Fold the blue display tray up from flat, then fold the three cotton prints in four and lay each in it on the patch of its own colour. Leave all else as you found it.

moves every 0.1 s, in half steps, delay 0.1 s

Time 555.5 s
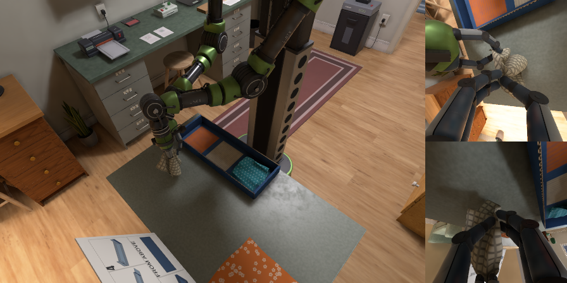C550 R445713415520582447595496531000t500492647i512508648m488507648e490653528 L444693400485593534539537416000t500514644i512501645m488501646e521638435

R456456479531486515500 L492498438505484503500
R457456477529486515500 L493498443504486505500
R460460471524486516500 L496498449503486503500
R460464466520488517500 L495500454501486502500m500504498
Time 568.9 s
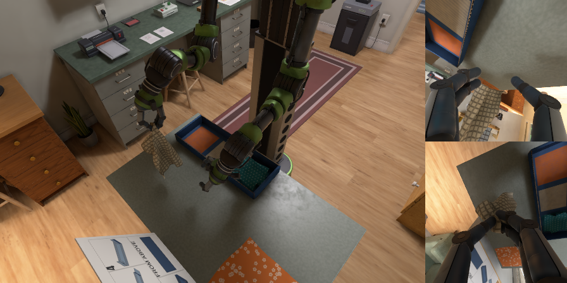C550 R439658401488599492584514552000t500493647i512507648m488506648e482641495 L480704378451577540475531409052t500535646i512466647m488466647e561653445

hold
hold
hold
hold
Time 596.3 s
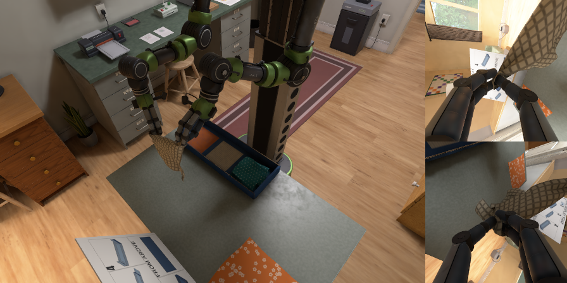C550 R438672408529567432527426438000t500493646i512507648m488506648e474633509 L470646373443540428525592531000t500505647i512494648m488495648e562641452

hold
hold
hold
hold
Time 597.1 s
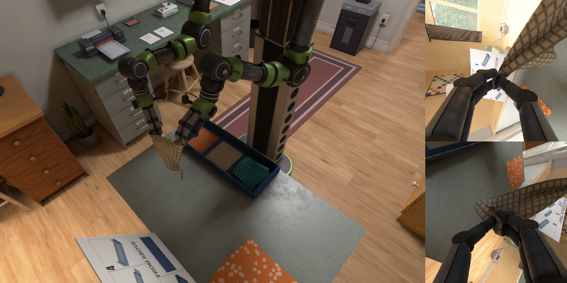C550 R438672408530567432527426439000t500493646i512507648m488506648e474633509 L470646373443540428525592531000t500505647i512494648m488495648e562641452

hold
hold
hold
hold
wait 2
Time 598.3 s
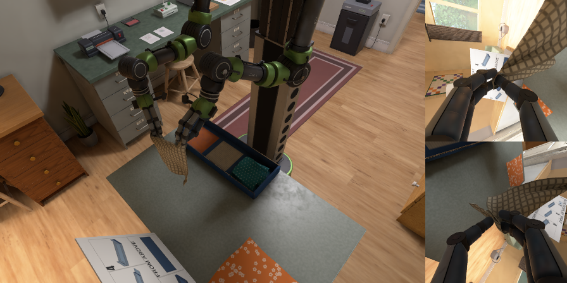C550 R438672408529567432527426438028t500477646i512522647m488521647e474633509 L470646373443540428525592531000t500505647i512494648m488495648e562641452

Ri500512500
Ri500506500m500507500
hold
hold
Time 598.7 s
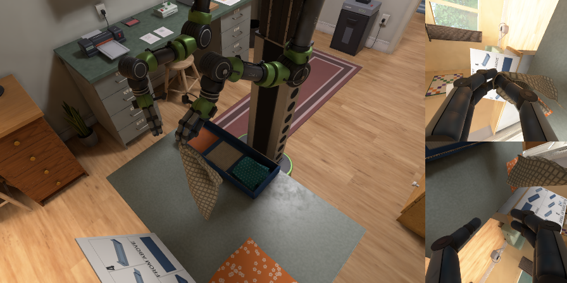C550 R438672408529567432527426438052t500465646i512533647m488534647e474633509 L470646373443540428525592531000t500505647i512494648m488495648e562641452

hold
hold
hold
hold
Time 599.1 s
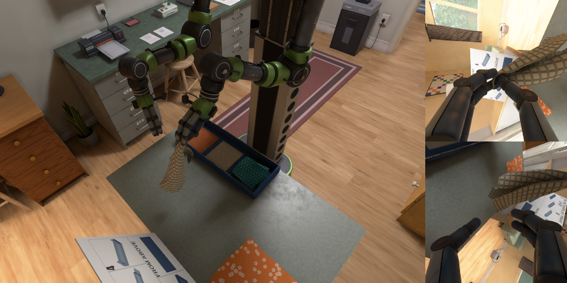C550 R438672408529567432527426439052t500464646i512534647m488534647e474633509 L470646373443540428525592531000t500505647i512494648m488495648e562641452

hold
hold
hold
R497498505
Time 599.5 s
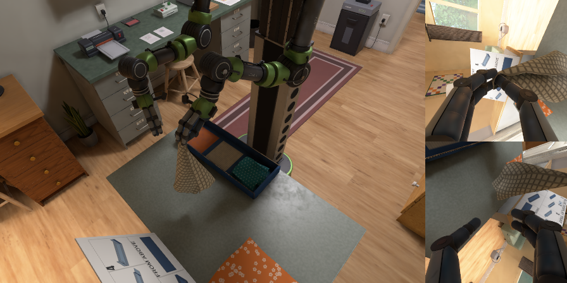C550 R438672408529567432527426439052t500464646i512534647m488534647e474633509 L470646373443540428525592531000t500505647i512494648m488495648e562641452

R496494511
R493488516
R491484523
R491484523 L498500504
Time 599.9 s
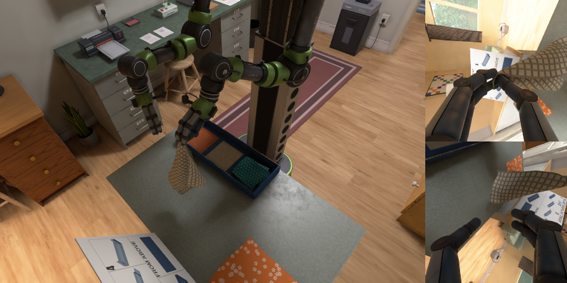C550 R438670409529567432527426439052t500464646i512534647m488534647e474633509 L470646373443540428525592531000t500505647i512494648m488495648e562641452

hold
R496494511
hold
hold
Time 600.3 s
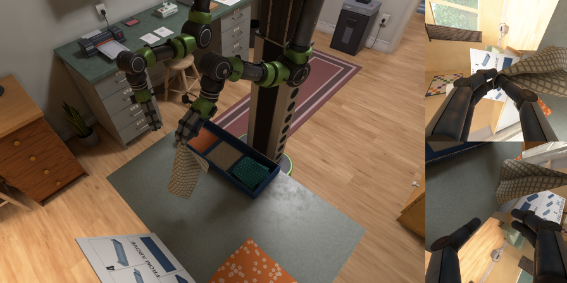C550 R437669411529567432527426439052t500464646i512534647m488534647e474633510 L470646373443540428525592531000t500505647i512494648m488495648e562641452

hold
hold
hold
hold
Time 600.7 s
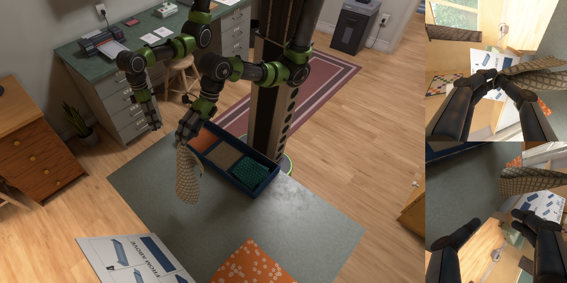C550 R437668411529567432527426439052t500464646i512534647m488534647e474633510 L470646373443540428525592531000t500505647i512494648m488495648e562641452

hold
hold
hold
hold
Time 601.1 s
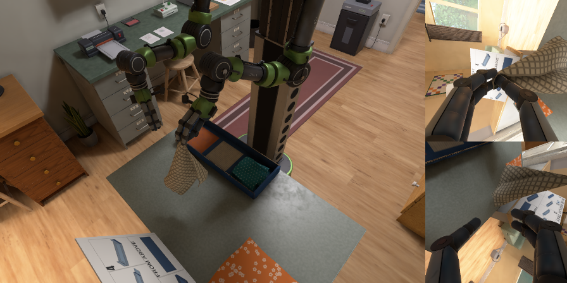C550 R437669411529567432527426439052t500464646i512534647m488534647e474633510 L470646373443540428525592531000t500505647i512494648m488495648e562641452

hold
hold
R505514506498508494500
R512524511495514488500
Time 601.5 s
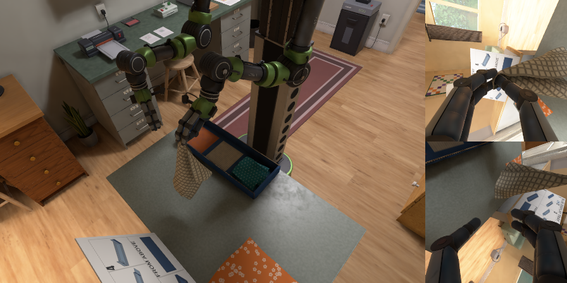C550 R437669411529566431525425438052t500464646i512534647m488534647e474633511 L470646373443540428525592531000t500505647i512494648m488495648e562641452

R517534514494520484500
R519536513496522483500
R520538514496524483500
R520538514496524483500
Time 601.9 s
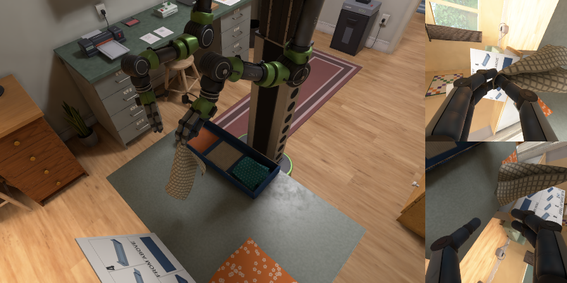C550 R440675413526562426510422438053t500464646i512534647m488534647e477635515 L470646373443540428525592531000t500505647i512494648m488495648e562641452

R520538514494524481500
R520538514494522481500
R520538514494522481500
R520538514494522481500
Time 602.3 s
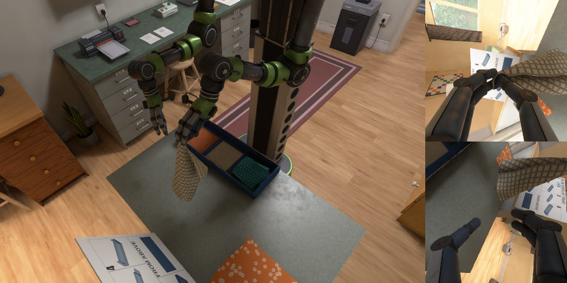C550 R443680414523558422496420440053t500464646i512534647m488534647e480637519 L470646373443540428525592531000t500505647i512494648m488495648e562641452

R520538514496524483500
R520538514496524483500
R520536514496522483500
R520536514494522481500
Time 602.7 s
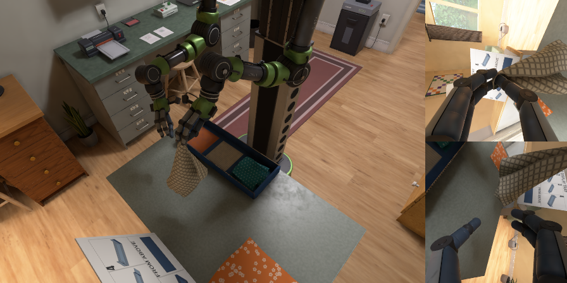C550 R447685416518554418481420443053t500464646i512534647m488534647e484639523 L470646373443540428525592531000t500505647i512494648m488495648e562641452

R520538514494522481500
R520536514496522483500
R515526511497516487500
hold
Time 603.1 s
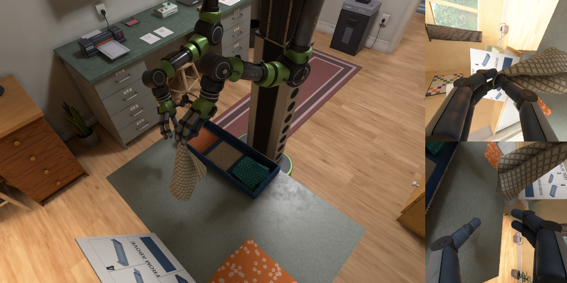C550 R450691417513550415467421448053t500464646i512534647m488534647e487640527 L470646373443540428525592531000t500505647i512494648m488495648e562641452

hold
hold
hold
hold
